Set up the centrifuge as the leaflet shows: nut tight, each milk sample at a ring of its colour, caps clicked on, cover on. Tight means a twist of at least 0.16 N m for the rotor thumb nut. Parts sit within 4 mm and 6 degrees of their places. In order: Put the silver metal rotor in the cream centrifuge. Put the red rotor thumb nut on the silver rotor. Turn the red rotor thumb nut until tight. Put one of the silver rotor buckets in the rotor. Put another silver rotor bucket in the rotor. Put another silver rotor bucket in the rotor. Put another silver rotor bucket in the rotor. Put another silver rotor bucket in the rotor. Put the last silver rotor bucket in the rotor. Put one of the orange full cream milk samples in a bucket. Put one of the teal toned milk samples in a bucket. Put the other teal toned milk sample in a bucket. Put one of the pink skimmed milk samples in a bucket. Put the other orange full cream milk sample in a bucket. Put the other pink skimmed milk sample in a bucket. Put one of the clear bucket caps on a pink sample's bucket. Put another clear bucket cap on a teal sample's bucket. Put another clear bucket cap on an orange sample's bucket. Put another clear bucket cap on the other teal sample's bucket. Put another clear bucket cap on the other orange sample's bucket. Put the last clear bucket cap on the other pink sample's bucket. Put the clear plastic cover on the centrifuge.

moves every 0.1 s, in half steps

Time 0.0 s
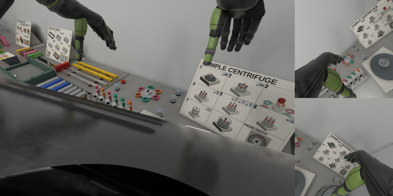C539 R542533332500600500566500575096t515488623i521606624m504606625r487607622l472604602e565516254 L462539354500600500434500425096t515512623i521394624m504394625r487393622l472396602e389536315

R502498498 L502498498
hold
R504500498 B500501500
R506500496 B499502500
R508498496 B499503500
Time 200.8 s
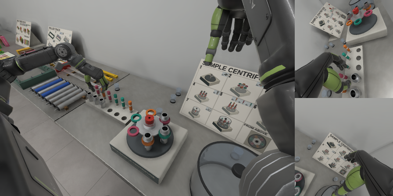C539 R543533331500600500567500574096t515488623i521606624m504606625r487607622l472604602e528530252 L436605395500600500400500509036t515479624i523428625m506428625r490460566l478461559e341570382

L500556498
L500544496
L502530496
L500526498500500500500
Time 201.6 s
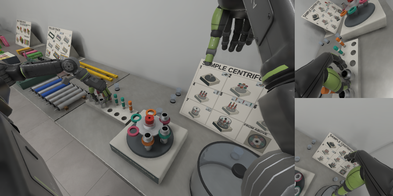C539 R543533331500600500567500574096t515488623i521606624m504606625r487607622l472604602e528530252 L436620395500600500400500509036t515479624i523428625m506428625r490460566l478461559e339573381

hold
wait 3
L504496496
hold
hold
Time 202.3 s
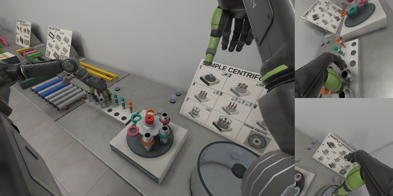C539 R543533331500600500567500574096t515488623i521606624m504606625r487607622l472604602e528530252 L436619395500600500400500509036t515479624i523428625m506428625r490460566l478461559e340573381

hold
Lt500495500i500505500m500505500
hold
Li500505500m500505500
Lt500496500i500505500m500505500
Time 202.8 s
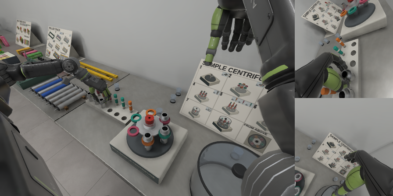C539 R543533331500600500567500574096t515488623i521606624m504606625r487607622l472604602e528530252 L436619395500600500400500509027t515475624i523433625m506432625r490460566l478461559e340573381

Li500505500m500505500
Lt500496500i500505500m500505500
Lt500501500i500505500m500501500
Li500505500m500500499
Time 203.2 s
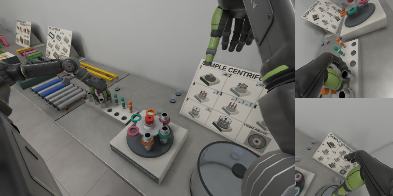C539 R543533331500600500567500574096t515488623i521606624m504606625r487607622l472604602e528530252 L436619395500600500400500509022t515474625i524438626m507435626r490460566l478461559e340573381

Lt500497500i500501500m500503499
Lt501488498i499503499m500506498r500500499l501500499
Lt502481495i499506497m499509497r500500497l501500497
Lt502478493i499509497m499511496
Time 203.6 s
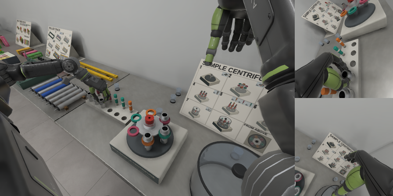C539 R543533331500600500567500574096t515488623i521606624m504606625r487607622l472604602e528530252 L436619395500600500400500509020t515473625i524439625m506436626r490460565l479461558e340573381

Lm499512495r500500497
Li498509497m500513495r500500497l500500498
Li498510497m500514494l500500498
L498488498r500500497l500500498
